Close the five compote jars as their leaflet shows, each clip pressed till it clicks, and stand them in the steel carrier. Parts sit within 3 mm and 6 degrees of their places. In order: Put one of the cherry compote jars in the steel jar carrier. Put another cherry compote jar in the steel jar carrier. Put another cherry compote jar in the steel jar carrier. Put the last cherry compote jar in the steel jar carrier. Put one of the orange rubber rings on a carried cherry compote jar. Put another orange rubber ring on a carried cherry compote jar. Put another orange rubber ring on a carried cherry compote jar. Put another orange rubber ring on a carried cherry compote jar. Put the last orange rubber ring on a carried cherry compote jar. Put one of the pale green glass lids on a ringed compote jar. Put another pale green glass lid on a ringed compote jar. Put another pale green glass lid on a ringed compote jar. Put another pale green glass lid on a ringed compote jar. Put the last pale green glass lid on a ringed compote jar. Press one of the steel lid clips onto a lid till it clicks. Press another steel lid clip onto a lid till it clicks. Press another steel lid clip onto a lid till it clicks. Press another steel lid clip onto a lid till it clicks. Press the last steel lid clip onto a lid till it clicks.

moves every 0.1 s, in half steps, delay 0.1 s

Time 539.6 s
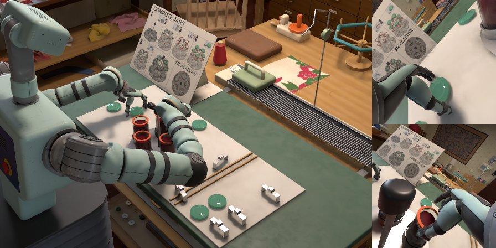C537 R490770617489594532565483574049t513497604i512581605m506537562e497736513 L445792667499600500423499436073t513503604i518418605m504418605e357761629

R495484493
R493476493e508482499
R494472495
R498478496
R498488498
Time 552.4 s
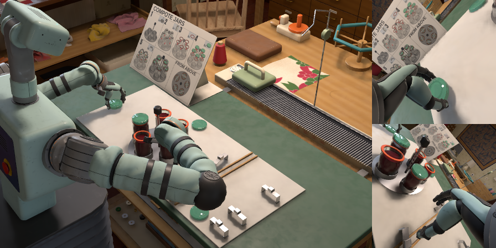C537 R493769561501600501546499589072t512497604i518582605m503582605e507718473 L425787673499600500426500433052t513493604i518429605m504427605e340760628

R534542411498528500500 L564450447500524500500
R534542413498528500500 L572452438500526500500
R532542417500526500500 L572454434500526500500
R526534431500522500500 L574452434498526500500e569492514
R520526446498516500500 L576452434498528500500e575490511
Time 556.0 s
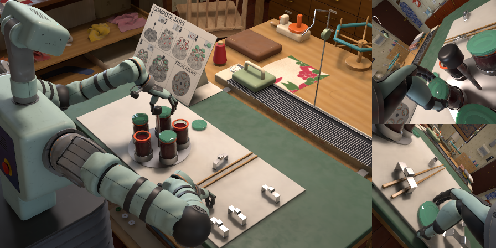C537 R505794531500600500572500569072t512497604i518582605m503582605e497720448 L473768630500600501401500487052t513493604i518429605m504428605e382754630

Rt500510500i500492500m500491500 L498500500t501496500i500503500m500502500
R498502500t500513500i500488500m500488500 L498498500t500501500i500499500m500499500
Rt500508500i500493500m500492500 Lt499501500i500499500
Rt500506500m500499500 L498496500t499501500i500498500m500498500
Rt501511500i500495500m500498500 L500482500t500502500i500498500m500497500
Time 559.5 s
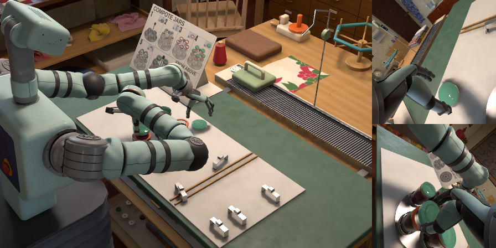C537 R457764599500600500528500596052t513507604i519572605m503572605e498728520 L506782644499600501401499483072t513503604i518418605m503419605e413736620

hold
hold
R498512500 L498522498
R498522502i498490499 L498540498
R500524502 L496540498
R500520500 L496532498
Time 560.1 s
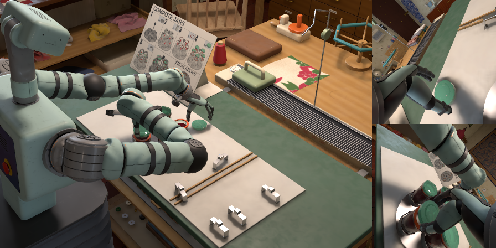C537 R457767599500600500528500596052t513507604i518572605m503572605e498730520 L506787644499600501401499483072t513503604i518418605m503419605e414736619

R498514498500500498500 L498524498
R498510498 L500516500
hold
hold
L498500498
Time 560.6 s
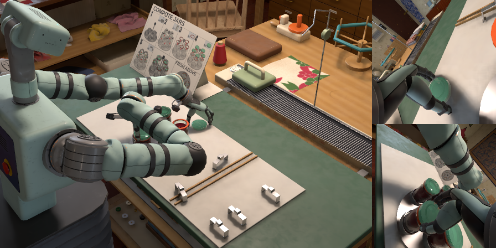C537 R457769599500600500528500596052t513507604i517572605m503572605e497732519 L506792644499600501401499483072t513503604i518418605m503419605e416736617

hold
hold
hold
Ri499490500 Lt500499500
R500500500t500508500i500495500m501498500 L500504500t500494500i500506500m500506500
R498498500t500499500i500501500m500501500 L500506498t500488500i500512500m500512500
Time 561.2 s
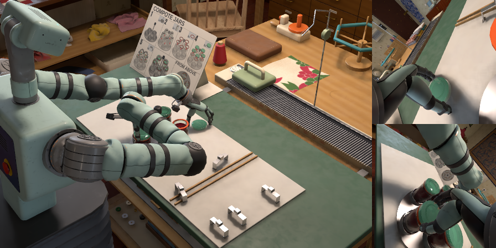C537 R457769599500600500528500596052t513507604i517572605m503572605e497732519 L506792644499600501401499483071t513502604i518418605m503419605e416736617

L500504498t500488500i500511500m500512500
R498496498t500499500i500502500m500502500 Lt500499500i501500500m500501500
R498482496t500499500i500502500m500502500 Lt500494500i500502500m500500499
R503466488500502500500t500497500i500503500m500504500 Lt500487499i500506500m500502499
R520466466500508500500t500491500i500508500m500508500 Lt500483499i499510500m500505500
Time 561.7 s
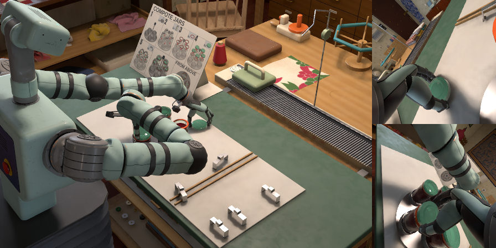C537 R457766599501600500528499596057t513504604i518575605m503575605e497731519 L506793644499600501401499483056t513494605i518426605m503426605e417735616

R539474442500512500500t500492500m500507500 L498500498m500505500
R551486423500514500500t500495500 Lt501484498i500512499m500508499
R556498414500516500500i500501500 L498498498i500512499
R556504412498518500500 L498490500
R558508412498516500500 L498478500t501483498
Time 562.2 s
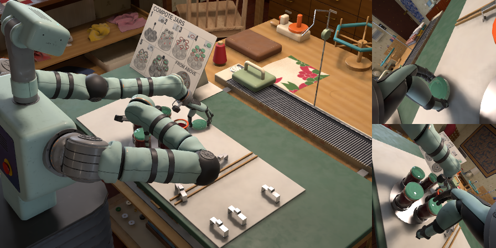C537 R469761581501600501540498592073t513497605i518582605m503582605e505726503 L506792644499600501401499483053t513493604i518428605m503428605e417735616

R560514414498516500500 L496458498500496500500
R564518417498518500500 L495438493
R570518419498516500500 L488422481498494500500
R573516422498516500500 L480414467498492500500
R575514426498516500500e483454405 L469420452500492500500
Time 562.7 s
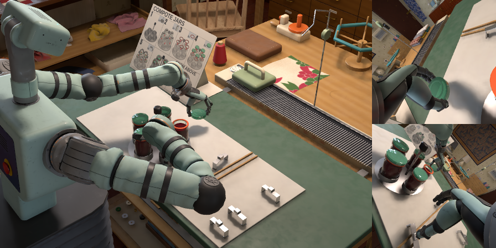C537 R488765558500600501553499585073t513497605i518582605m503582605e507721473 L505776641499600500402499479052t513493604i518428605m503428605e411738621

R578514431500516500500 L461432437500492500500
R580514435500518500500 L454454424500494500500
R582512437500518500500 L451476418498494502500
R581514443500516500500 L458490429498494502500
R579516447498516498500 L466498446498496502500
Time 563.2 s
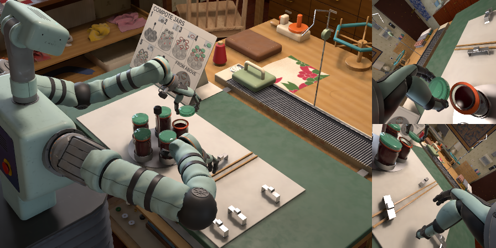C537 R510768539499600501566500575073t513497605i518582605m503582605e500709451 L493763623500600501404500472052t513493604i518428605m503428605e403747622

R578522449498516498500 L474502463498498502500
R578526451500516498500 L483504474
R565526459500514498500
R546526469500510500500 L496502496
R526524483500506500500
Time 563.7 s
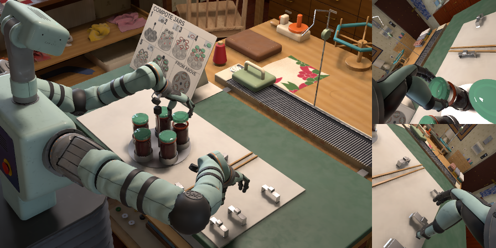C537 R530774526500600501576500565073t513497605i518582605m503582605e496705444 L489763615499600500404500471052t513493604i518428605m503428605e400752620

R511520493
R502512498498502498500 L498500500500498500500
hold
R498500500
hold
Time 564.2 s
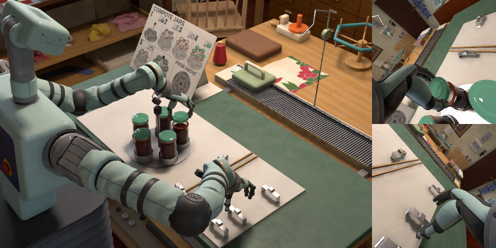C537 R533777525500600500577500564073t513497605i518582605m503582605e496707444 L489763615499600500405499470052t513493604i518428605m503428605e400752619

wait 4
R496500502
hold
hold
hold
R498510500502502500500t500505500i500493500m501494500 L496510498
R498520500t500511500i500488500m501489500 L496518496
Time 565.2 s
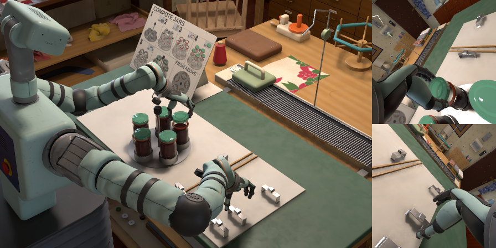C537 R533777525500600500577500564073t513497605i518582605m503582605e496707444 L489763615499600500405499470052t513493604i518428605m503428605e400752619

R498524500t500511500i500487500m500488500 L498520496
R498524500t500511500i500487500m500488500 L498518500
R498524500t500511500i500495500m500490500 L496514500
R500522502i500495500m500495500 L496512500
R500518502t500503500i500497500m500496500
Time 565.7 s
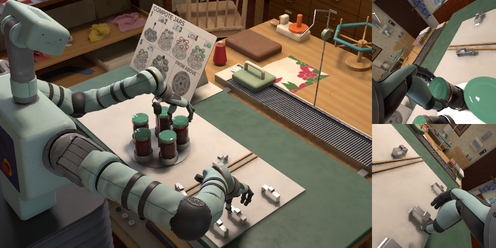C537 R533783525500600501578500563042t513511605i518565605m503566605e497711445 L489767615499600500405499470052t513493604i518428605m503428605e399754619

R498516500t500499500i500499500m500499500
R498510500t500504499i500497500m500497500
Rt500502500i500499500m500499500
R498500500t500504500i500497500m500499500
Rt499500500i500501500
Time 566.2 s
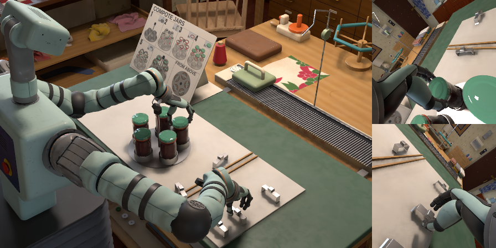C537 R533787525500600501578499563033t513516604i518562605m504562605e497714445 L489768615499600500405499470052t513493604i518428605m503428605e399754619

Rt500502500i500498500m500497500 Lt501487499i499507500m501505500
Rt500505500i500495500m500495500 Lt500496500i500503500m500502500
R496502498i500495500 L498498502t500501500i500499500m500499500
Rt500505500i500495500m500495500 Lt500501500i500499500m500499500
Rt500504500i500495500m500495500 L498496500t500501500i500498500m500498500
Rt500504500i500495500m500495500 L498482500t500502500i500498500m500497500
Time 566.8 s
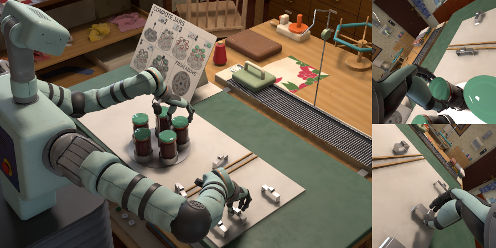C537 R533787525500600501578499563022t513522605i518557605m504557605e497714445 L489768615499600500405499470056t513495604i518427605m503427605e399754619

Rt500504500i500495500m500495500 L495464507t500506500i500494500m500494500
Rt499505500i500495500m500495500 L486458535500496500500t500509500i500492500m500493500
Rt499500500i500495500m500495500 L475462564500492500500t500507500
Rt500504499i500498499m500499499 L468476585500490500500t500503500
R498500500t501508497i500496498 L463490594500490500500m501499500
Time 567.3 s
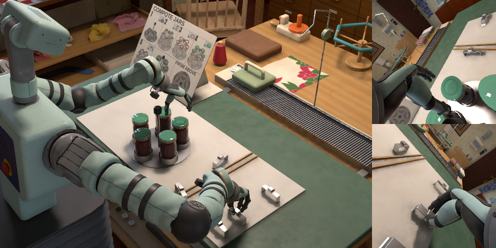C537 R533787525500600501578499563013t513525605i518551606m504551606e497714445 L486759622499600500406499467072t513503604i518419605m503419605e398751623

R496492500t501514496i500495498m500499499 L459492598500490500500
R494480503t501512497m500497499 L453490595500490500500
R482470516i500493498m500496498 L440492586502490500500
R466462530m500495498 L427496576502490500500
R448460546498498500500i499492497e514496520 L418496565500490500500
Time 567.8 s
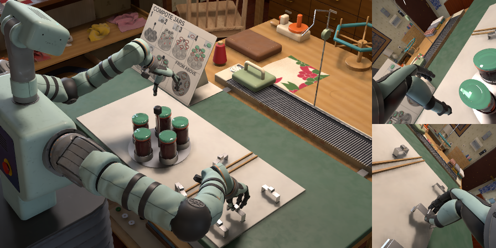C537 R531783527500600501578499563012t513527604i518551606m503552605e497712445 L474756648499600500409499458073t513503604i518418605m504419605e388748632

R433462561e520506533 L411494554500488500500
R426464568500498500500 L406496546500488500500
R423464574 L403498539500490502500
R421468573500496500500 L402500533500490502500
R421472573 L406500529500490502500
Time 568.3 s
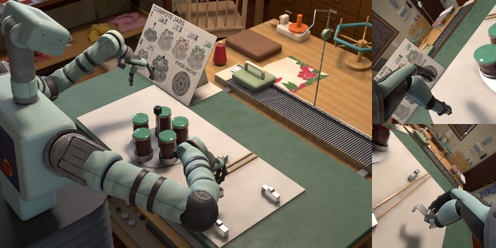C537 R514772543501600500577499564011t513527605i517550605m503551605e502715455 L450754663500600500414500449073t513503604i518418605m504419605e367750638

R423472574500498500500 L421498523500492502500
R425470574500496500500 L438500515500494500500
R425472572 L459502509500496500500
R426474570500498502500 L473502505500496502500
R427476570500498502500 L486502502
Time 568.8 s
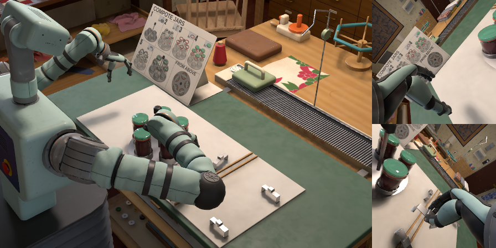C537 R493763564501600500575499566011t513526605i517550605m503551605e507723481 L431754669500600500417500444073t513503604i518418605m504419605e350750638

R427476570500496500500
R427478572
R427480574502498500500
R423484572502498500500
R424486568502496500500
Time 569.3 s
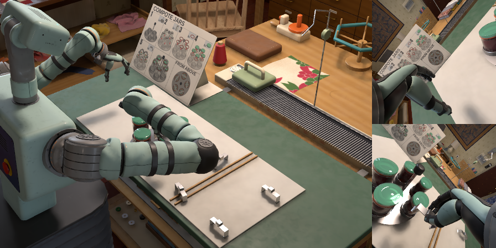C537 R473757585500600500573500568011t513526605i517550605m503551605e504721512 L429754669499600500418499443073t513503604i518418605m504419605e349750639

R435494557
R451500543
R471506525
R485512510
R494508501
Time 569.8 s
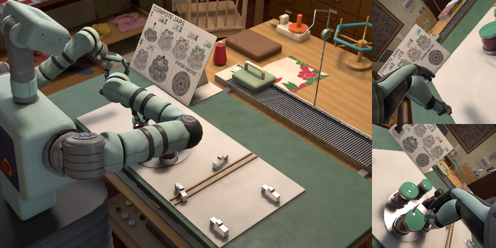C537 R458756599500600500572500569011t513526605i517550605m503551605e494718531 L429754670499600500418499443073t513503604i518418605m504419605e349750639

R496504498
R498502498
hold
hold
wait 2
R503502494 L500502496
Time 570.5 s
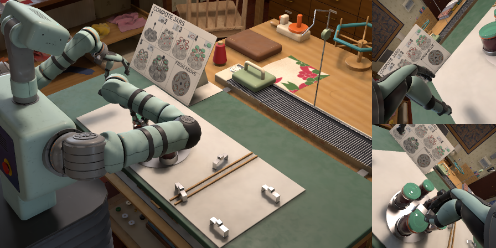C537 R457757600500600500572500569011t513526605i517550605m503551605e494719532 L429754669499600500418499443073t513503604i518418605m504419605e349750639

hold
hold
hold
R500508500
R500518500500502500500
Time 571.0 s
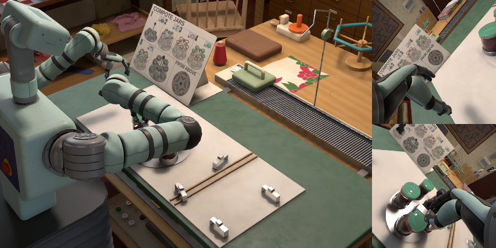C537 R457757599500600500572500569011t513526605i517550605m503551605e494719532 L429754669499600500418499443073t513503604i518418605m504419605e349750638

R500528500 L500500498
R498534498
R498530498
R498524496
R496520496
